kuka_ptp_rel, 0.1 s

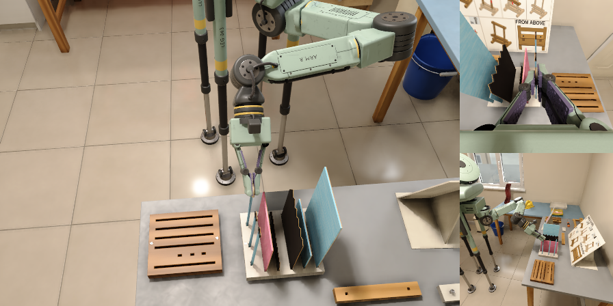R joints -30 106 80 125 126 80 -88, 728 -284 188, 78 -25 -57, -27 -96 5, 3. Torso joints 554. Base. Camera 1125 -472 924, -55 19 -81, 35 94 -1

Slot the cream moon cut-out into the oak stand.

PTP_REL {A1 -0.28, A2 0.57, A3 -1.46, A4 -0.62, A5 -1.50, A6 0.03, A7 1.25}
GRIP(0.3)
